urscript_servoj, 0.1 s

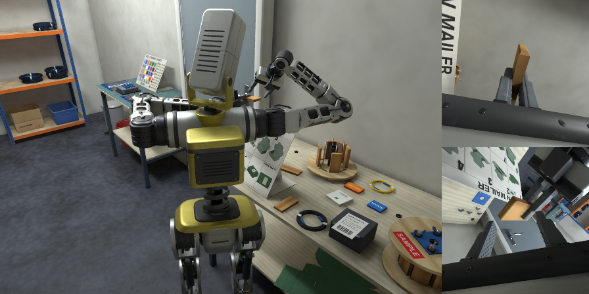R joints 73 74 -22 135 101 -95 69, 349 -241 1213, 59 30 -75, 2 92 39, 64. L joints 89 11 -94 114 -7 -43 12, 406 -205 1169, 50 -87 0, 10 6 99, 11. Torso joints 441. Base. Camera -932 86 1620, 88 -11 -46, -13 -99 -2
servoj([1.2659, 1.2980, -0.3862, 2.3517, 1.7597, -1.6507, 1.2085]) # right
rq_move(106) # right
servoj([1.5542, 0.1936, -1.6422, 1.9838, -0.1143, -0.7458, 0.2096]) # left
rq_move(229) # left
set_torso([0.441])
set_base([0.000, 0.000, 0.0000])

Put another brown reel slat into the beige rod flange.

servoj([1.3415, 1.2441, -0.4278, 2.3204, 1.7577, -1.7125, 1.3626]) # right
servoj([1.5379, 0.1954, -1.6169, 1.9843, -0.0873, -0.7424, 0.2859]) # left
rq_move(254) # left
set_torso([0.439])
set_base([0.000, 0.000, -0.0001])
